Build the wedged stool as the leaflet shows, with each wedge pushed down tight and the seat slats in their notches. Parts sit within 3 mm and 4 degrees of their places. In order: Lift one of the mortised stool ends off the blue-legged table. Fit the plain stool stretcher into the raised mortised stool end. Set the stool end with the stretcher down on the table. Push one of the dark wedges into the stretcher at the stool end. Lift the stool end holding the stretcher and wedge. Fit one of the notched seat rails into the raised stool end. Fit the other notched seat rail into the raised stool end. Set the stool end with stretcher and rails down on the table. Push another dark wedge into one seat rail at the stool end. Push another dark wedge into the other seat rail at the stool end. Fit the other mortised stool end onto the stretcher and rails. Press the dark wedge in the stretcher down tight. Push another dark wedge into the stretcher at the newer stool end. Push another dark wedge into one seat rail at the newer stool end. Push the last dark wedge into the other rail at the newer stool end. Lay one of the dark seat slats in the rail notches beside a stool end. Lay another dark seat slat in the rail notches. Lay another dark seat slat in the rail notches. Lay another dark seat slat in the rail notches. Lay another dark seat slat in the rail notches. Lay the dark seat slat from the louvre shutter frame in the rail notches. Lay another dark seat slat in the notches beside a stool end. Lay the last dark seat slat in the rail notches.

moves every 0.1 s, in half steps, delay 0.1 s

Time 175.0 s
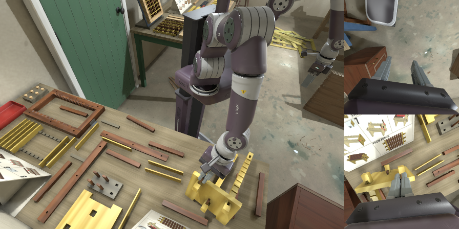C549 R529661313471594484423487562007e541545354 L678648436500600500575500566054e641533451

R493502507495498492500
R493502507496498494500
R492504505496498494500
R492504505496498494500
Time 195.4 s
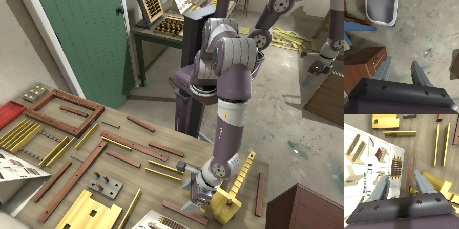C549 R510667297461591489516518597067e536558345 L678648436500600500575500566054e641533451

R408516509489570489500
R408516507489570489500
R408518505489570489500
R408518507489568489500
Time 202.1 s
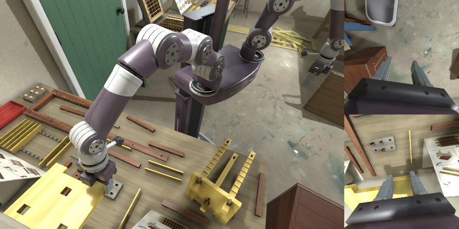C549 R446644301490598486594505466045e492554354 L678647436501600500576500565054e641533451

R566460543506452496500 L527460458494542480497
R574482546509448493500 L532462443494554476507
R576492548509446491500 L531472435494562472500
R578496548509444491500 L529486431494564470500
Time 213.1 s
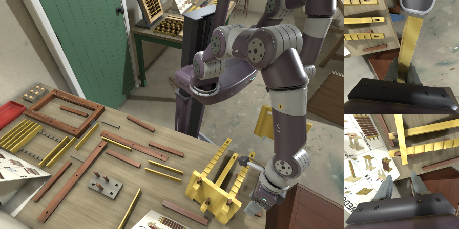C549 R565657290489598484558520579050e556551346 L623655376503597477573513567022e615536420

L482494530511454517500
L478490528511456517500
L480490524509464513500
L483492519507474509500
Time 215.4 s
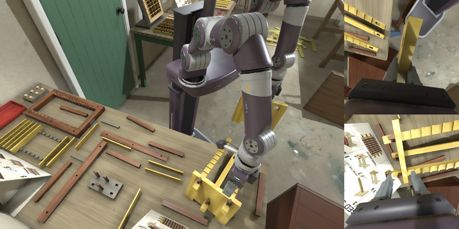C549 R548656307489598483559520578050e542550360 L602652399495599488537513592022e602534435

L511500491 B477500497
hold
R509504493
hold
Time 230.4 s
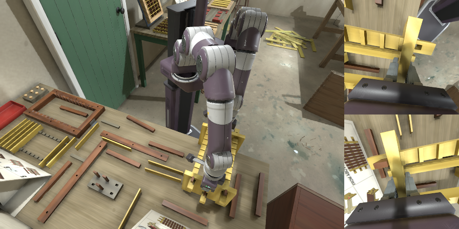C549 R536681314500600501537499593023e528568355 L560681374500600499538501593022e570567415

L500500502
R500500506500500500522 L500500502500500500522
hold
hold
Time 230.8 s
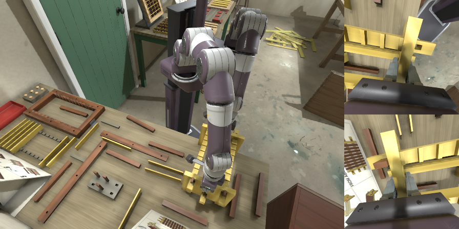C549 R536683314500600501538499593041e529569355 L560682374500600499538501593037e570568414

hold
hold
hold
hold
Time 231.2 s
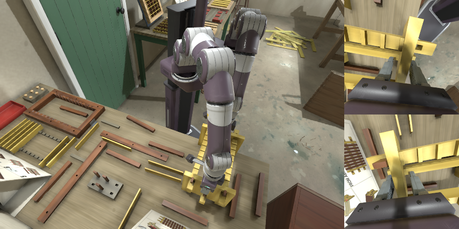C549 R536683314500600501538499593045e529569355 L560683374500600499538501593044e570569414

R500486504 L502486504
R500474504 L502470504
R498452502 L500446502
R498434502 L498426504
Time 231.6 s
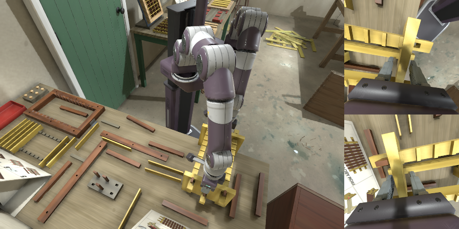C549 R536679315500600501538499593045e528567355 L560679374500600499538501593044e570566415

R500428502 L505414510500502500500
R502434502502500500460 L515416517
R502452496504500500460 L539432533502506500500
R499472490506500498474 L560452549502510500500
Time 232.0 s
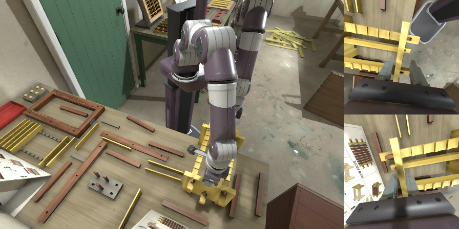C549 R536666314501600501538498593012e528558360 L562662376500600498539501592044e573554421

R497490482506500498500 L582470568502512498500
R494498478508500495500 L595482581502512498500
R494502478510502495500 L601486588502514500500
R494502478510500495500 L601486588502514500500
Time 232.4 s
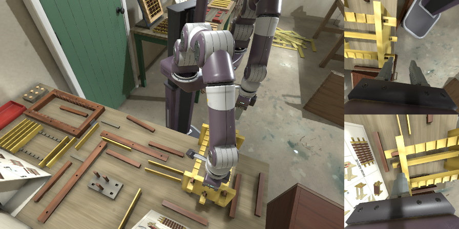C549 R535664310503600507538492592000e526559358 L580656390500600499547501588044e582543429

R495506484506500498500 L604486590502514498500
R497516490504500498500 L606488592502514498500
R500528498 L606486592502516498500
R500542504 L604484590502516498500
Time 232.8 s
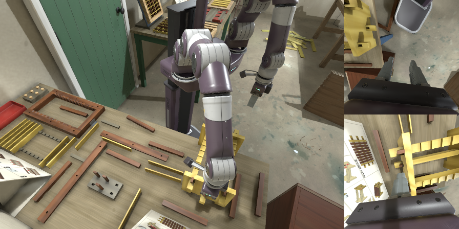C549 R534667307505599512538487592000e525565354 L601654408500600499556501583044e595536439

R500554506 L602486590502514498500
R500558506 L602488590502514498500
R500554506 L602486590502514498500
R500544506 L602486592504514498500
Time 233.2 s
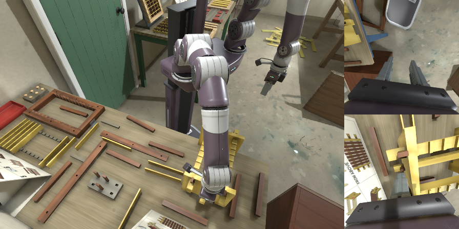C549 R534678307505599512538487592000e525573351 L623651425499600498565502576044e607531451

R500528504 L604488592504514498500
R502512502 L606488592502514498500
L602488590502514498500
L595488583504514496500
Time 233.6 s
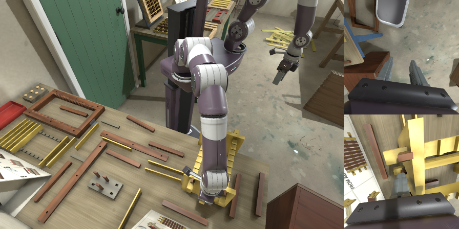C549 R534684307505599512538487592000e525578350 L644648443499600498572502569044e617530462

L573492564504510498500
L552496544504506498500
L528496524502504498500
L513498511
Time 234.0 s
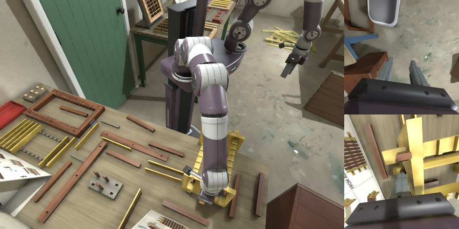C549 R535684308505599512538487592000e525578350 L658647454499600499577501564044e624531469

hold
hold
hold
hold
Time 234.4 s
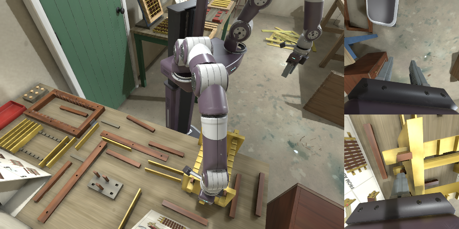C549 R534684307505599512538487592000e525578350 L659647455500600500577500564044e625531470

hold
L498500500
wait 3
R500500502
R500504504
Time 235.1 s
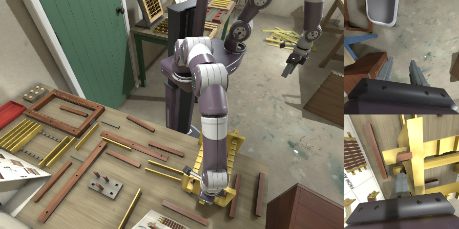C549 R534684307505599512538487592000e525578350 L659647455500600500577500564044e625531470

R500506504
R500508504
R500508502498500500500
R500506504
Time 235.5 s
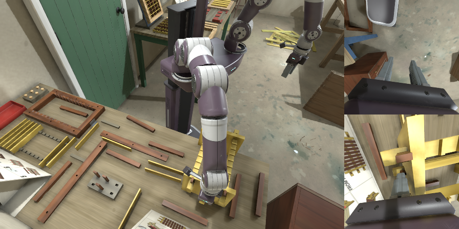C549 R535686308505599512538487592000e525579349 L659647455500600500577500564044e625531470

R500506504
R500504504
R498504502
R498504502
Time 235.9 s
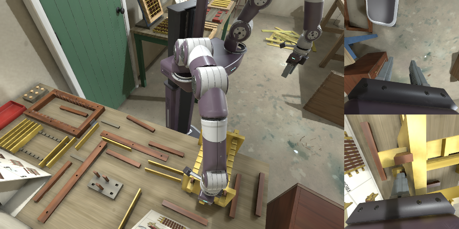C549 R535687308505599511538488592000e526580349 L659647455500600500577500564044e625531470

R498504502
R500504502
R500506502
R500506504
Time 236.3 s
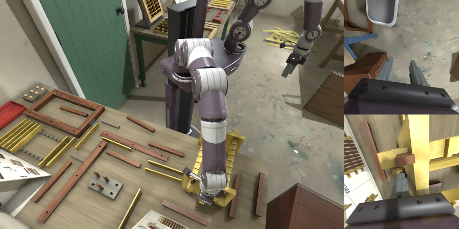C549 R535688308505599511538488592000e526581349 L659647455500600500577500564044e625531470

R498508504
R498510504
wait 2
R498500502
R496486500
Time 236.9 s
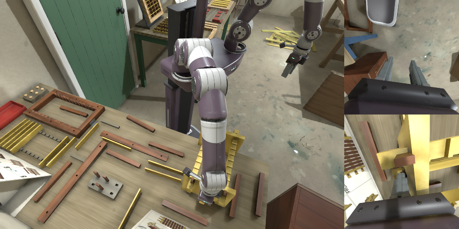C549 R535689308505599510538488592000e526581349 L659647455500600500577500564044e625531469

R496458494
R493434493
R483426489
R467434485500500498526
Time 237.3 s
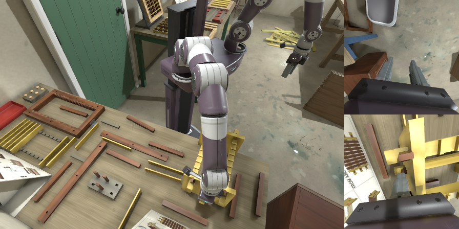C549 R534682307505599511538488592000e525576350 L659647454500600500577500564044e624531470

R438454483500500496500
R412474483498500494500
R388488485495500492500
R377496488495500492500
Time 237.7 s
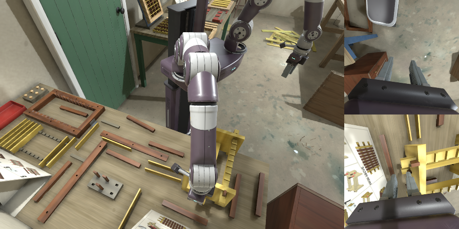C549 R522672303508599510537488592026e517570351 L659647455500600500577500564044e625531470

R371500494494500494500
R370502502494502494500
R369502513492502495500
R367502519492500497500
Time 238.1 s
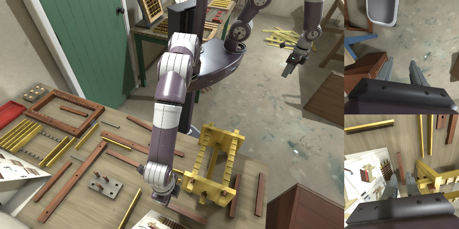C549 R496672302514599506537490592026e500572352 L659647455500600500577500564044e625531470

R370498525492500497500
R374496530490502497500
R377496540490502499500
R377498548490500501500
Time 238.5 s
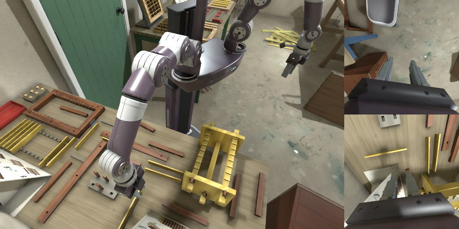C549 R468672306518598499537494593026e483574357 L659647454500600500577500564044e625531470

R380506554490500501500
R384518557490502501500
R393536561490502501500
R402550560490500503500
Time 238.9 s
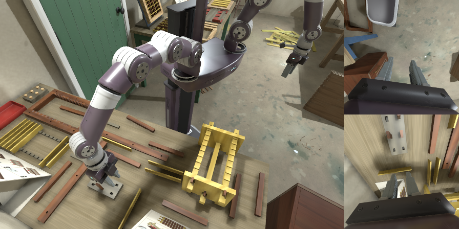C549 R443673317518598492538501593026e468577366 L659647455500600500577500564044e625531469

R424558552
R447556542496502504500
R474542524496502502500
R491528509
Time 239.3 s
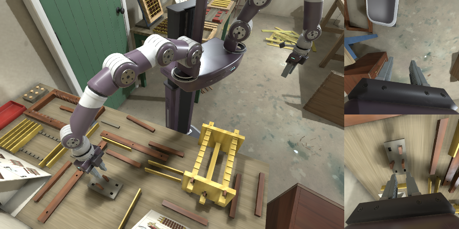C549 R427685328517598487538505592026e458587373 L658647455500600500577500564044e625531469

R500514502
R502504502500500502500
hold
hold
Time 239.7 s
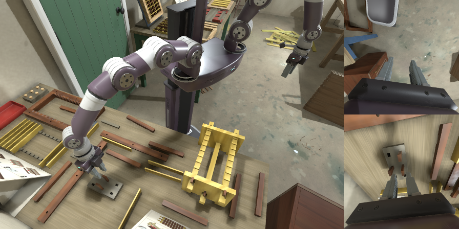C549 R425689329517598486538506592026e457590373 L659647455500600500577500564044e625531469

hold
hold
R502498500
hold
R502498500
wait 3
R500506504
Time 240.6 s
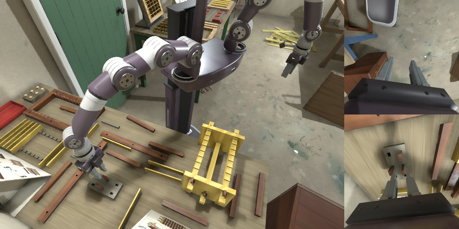C549 R425689329517598486538507592026e457590373 L659647455500600500577500564044e625531469

R500516506
R500522506
R500522502
R502526502
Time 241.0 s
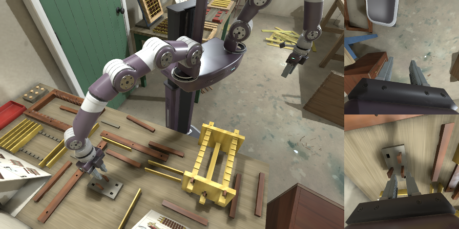C549 R425692329517598486538507592026e457593373 L659647455500600500577500564044e625531469

R500526502498500502500
R500520502
R500512502
R500504502
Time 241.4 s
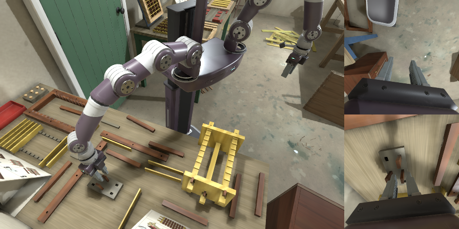C549 R425697329516598486538507592026e457597373 L659647455500600500577500564044e625531469

hold
hold
R500498500500500500474
hold
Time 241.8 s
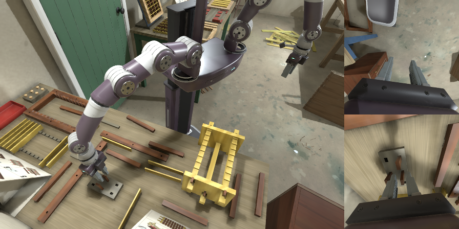C549 R425698329516598486538507592026e457598373 L659647455500600500577500564044e625531469

hold
R500498500
hold
hold
R498486498
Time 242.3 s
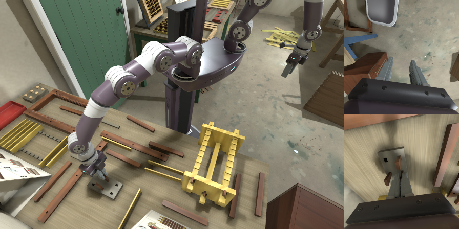C549 R425698330516598487538506592007e457599373 L659647455500600500577500564044e625531469

R498472500
R500448500
R502426502
R506416504498502500500
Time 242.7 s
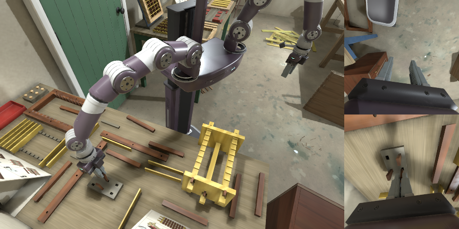C549 R425691329516598486538507592007e457594373 L658647455500600500577500564044e625531469

R513420507502504498500
R533436517508508497500
R556454528514516497500
R585466537520526496500
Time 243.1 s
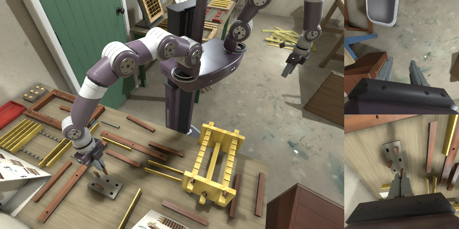C549 R430677332515598487543505590007e460578375 L659647455500600500577500564044e625531469

R608472548524532498500
R620472551524536502500
R624472550524538504500
R624474550523538508500
